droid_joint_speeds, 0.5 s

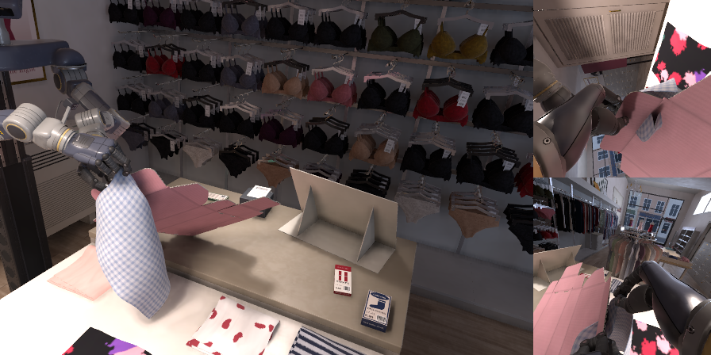R joints 30 86 -65 45 92 -42 5, 777 -176 427, 30 51 -81, 93 5 37, 0, tips 11 33 126, 22 46 124, 6 47 122, -10 43 56, -22 42 51. L joints -14 70 -47 50 28 -42 -47, 708 -169 356, 82 7 -56, -12 99 -5, 0, tips 14 -42 123, 25 -53 126, 5 -55 124, -10 -43 56, -22 -42 51. Torso joints 739. Base. Camera 1460 -783 820, -40 82 -41, 88 46 7

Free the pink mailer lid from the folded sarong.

[0.00, 0.00, 0.00, 0.00, 0.00, 0.00, 0.00, 1.00, 0.000, 0.000, 0.000, 0.000, 0.000, 0.000, 0.000, 0.000, 0.000, 0.000, 0.000, 0.000, 0.000, 0.000, 0.000, 0.00, 0.00, 0.00, 0.00, 0.00, 0.00, 0.00, 1.00, 0.003, 0.001, 0.002, 0.000, 0.000, 0.000, 0.000, 0.000, 0.000, 0.000, 0.000, 0.000, 0.000, 0.000, 0.000, 0.000, 0.000, 0.000, 0.000]
